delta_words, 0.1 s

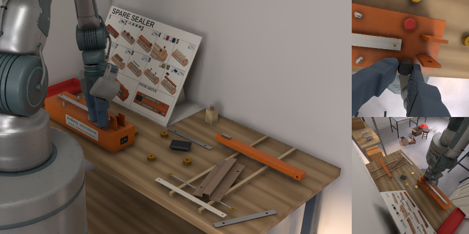R -179 807 1471, 11 99 -13, 62 -17 -76, 20. Base. Camera 895, 2 47 88, 100 -4 0

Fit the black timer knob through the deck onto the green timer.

R down 2 close 10 B500500500
